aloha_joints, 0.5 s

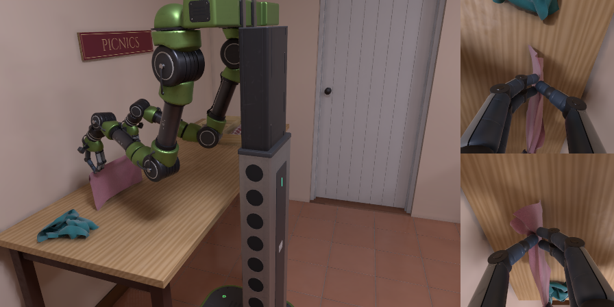R joints -13 15 102 -10 -73 -167, 615 -121 176, 7 0 -100, -100 2 -7, 0, tips 0 -7 145, 12 7 147, -12 8 147. L joints -14 15 102 -11 -73 -165, 613 115 175, 8 0 -100, 100 4 8, 0, tips 0 6 145, 12 -6 146, -12 -6 147. Torso joints 708. Base. Camera -497 1124 726, 40 -85 -34, -91 -41 -3
[-0.238, 0.254, 1.775, -0.196, -1.273, -2.880, 0.00, 0.000, 0.006, 0.145, 0.012, -0.006, 0.146, -0.012, -0.006, 0.147, -0.224, 0.260, 1.772, -0.175, -1.278, -2.908, 0.00, 0.000, -0.007, 0.145, 0.012, 0.007, 0.147, -0.012, 0.008, 0.147, 0.708, 0.000, 0.000, 0.000]

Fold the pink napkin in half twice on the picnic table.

[-0.238, 0.251, 1.860, -0.197, -1.336, -2.898, 0.00, 0.000, -0.006, 0.139, 0.012, 0.005, 0.142, -0.012, 0.006, 0.141, -0.239, 0.257, 1.856, -0.193, -1.339, -2.908, 0.00, 0.000, 0.007, 0.138, 0.012, -0.006, 0.141, -0.012, -0.004, 0.142, 0.708, 0.000, 0.000, 0.000]
